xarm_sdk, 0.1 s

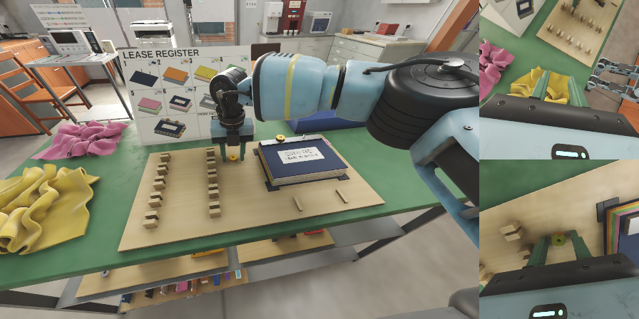R 596 -31 25, -1 0 -100, 0 -100 0, 44. L 476 397 222, 21 -57 -79, -93 -36 1, 36. Base. Head -7 44. Camera 233 -9 365, 71 -8 -70, -11 -99 0
right.set_servo_cartesian([595.8, -30.7, 24.9, 179.8, 0.5, -0.3])
right.set_gripper_position(341)
left.set_servo_cartesian([476.4, 397.4, 222.4, 179.2, -37.6, -68.4])
left.set_gripper_position(281)
base.move(0.0, 0.0, 0.0)
head.move(-6.5, 44.1)

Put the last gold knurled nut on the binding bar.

right.set_servo_cartesian([595.7, -30.5, 25.0, 179.8, 0.4, -0.2])
right.set_gripper_position(32)
base.move(-0.1, -0.2, 0.0)
